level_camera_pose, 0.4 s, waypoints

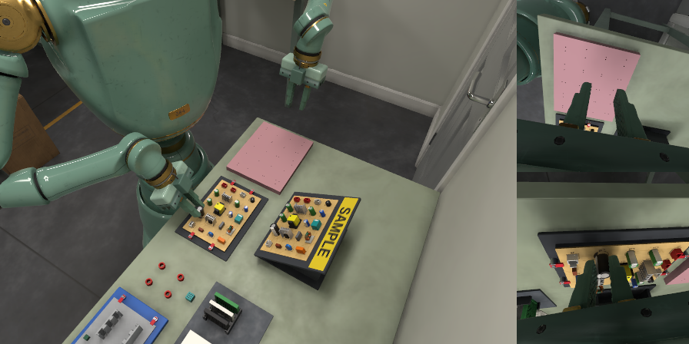R -144 745 469, 51 85 -13, 26 -1 97, 17. L 113 634 746, -10 98 -14, 86 2 -51, 30. Base. Camera 1585, 1 79 62, 100 -1 0
R464686367551585487526499597017 L528658437490598486586502449030 B500500500

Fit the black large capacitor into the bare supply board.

R464687367551585487526499597013 L528659437489598486586502450030
